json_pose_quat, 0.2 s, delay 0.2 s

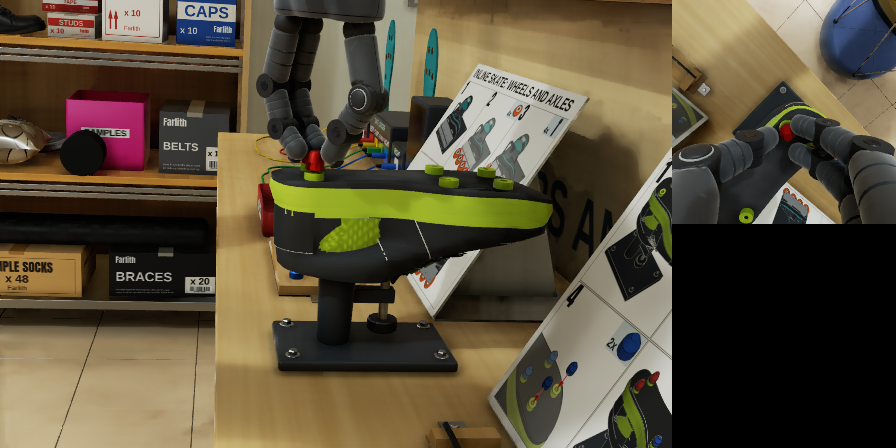R 571 -165 223, -1 0 -100, -66 75 0, 10, tips 0 -17 177, 15 16 178, -15 16 178. Base. Camera 473 -968 359, 14 96 -26, 99 -13 7
{"arm": {"position": [0.571, -0.165, 0.223], "rotation": [0.004, 0.355, -0.935, -0.001], "gripper": 0.010, "thumb": [0.000, -0.017, 0.177], "index": [0.015, 0.016, 0.178], "middle": [-0.015, 0.016, 0.178]}, "base": [0.000, 0.000, 0.000]}

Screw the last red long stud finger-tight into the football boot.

{"arm": {"position": [0.573, -0.163, 0.222], "rotation": [0.001, 0.693, -0.721, -0.002], "index": [0.015, 0.015, 0.178], "middle": [-0.015, 0.015, 0.178]}}
